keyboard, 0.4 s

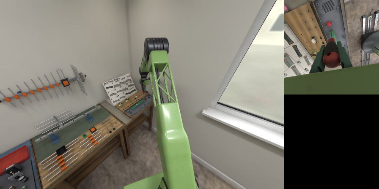R 19 595 964, 1 100 -1, 72 -1 -69, 32. Base. Camera 760, 0 56 83, 100 0 0

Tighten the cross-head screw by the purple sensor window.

> a1 r1 e1 x32
